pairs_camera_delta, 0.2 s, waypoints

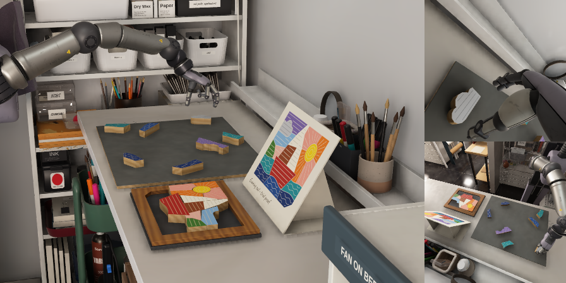R -35 -123 2218, 0 95 32, 100 2 -8, 76, tips 12 -5 105, 20 84 106, 6 83 106, -8 34 55. Base. Camera 675, 0 -95 -32

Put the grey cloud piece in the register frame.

position x=+5 y=+21 z=+2 rotation rx=+0.2 ry=+0.0 rz=+0.1 grip=-1 thumb thumb_x=+0 thumb_y=+0 thumb_z=+0 index index_x=+0 index_y=-1 index_z=+0 middle middle_x=+0 middle_y=+0 middle_z=+0 ring ring_x=+0 ring_y=+0 ring_z=+0 | base forward=+0 left=+18 turn_left=+0.0
